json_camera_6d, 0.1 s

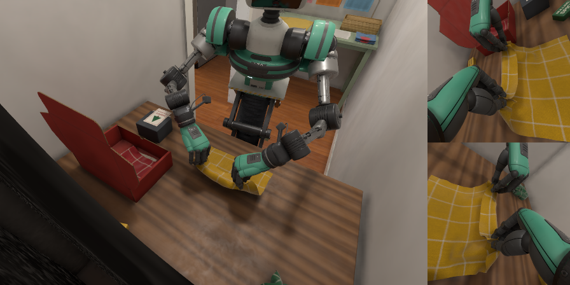R -43 58 752, -1 74 67, 59 55 -59, 0, tips 15 37 126, 22 51 126, 4 50 127, -13 47 122, -28 49 109. L 91 117 698, -9 70 71, 99 15 -3, 0, tips 15 -36 125, 21 -50 126, 4 -48 126, -12 -47 122, -28 -48 109. Base. Camera 694, 4 -71 -70
{"right": {"position": [-0.043, 0.058, 0.752], "rotation": [0.807, -0.393, 0.442, 0.591, 0.546, -0.593], "gripper": 0.000, "thumb": [0.015, 0.037, 0.126], "index": [0.022, 0.051, 0.126], "middle": [0.004, 0.050, 0.127], "ring": [-0.013, 0.047, 0.122], "little": [-0.028, 0.049, 0.109]}, "left": {"position": [0.091, 0.117, 0.698], "rotation": [0.128, -0.694, 0.708, 0.988, 0.153, -0.029], "gripper": 0.000, "thumb": [0.015, -0.036, 0.125], "index": [0.021, -0.050, 0.126], "middle": [0.004, -0.048, 0.126], "ring": [-0.012, -0.047, 0.122], "little": [-0.028, -0.048, 0.109]}, "base": [0.000, 0.000, 0.000]}

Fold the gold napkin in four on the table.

{"right": {"position": [-0.054, 0.078, 0.750], "rotation": [0.801, -0.398, 0.447, 0.598, 0.543, -0.589], "gripper": 0.000, "thumb": [0.016, 0.053, 0.121], "index": [0.021, 0.044, 0.123], "middle": [0.005, 0.044, 0.125], "ring": [-0.013, 0.048, 0.122], "little": [-0.028, 0.048, 0.109]}, "left": {"position": [0.082, 0.137, 0.696], "rotation": [0.135, -0.689, 0.712, 0.987, 0.160, -0.032], "gripper": 0.000, "thumb": [0.016, -0.049, 0.121], "index": [0.020, -0.043, 0.123], "middle": [0.005, -0.044, 0.124], "ring": [-0.012, -0.047, 0.122], "little": [-0.028, -0.048, 0.109]}, "base": [0.000, 0.000, 0.000]}
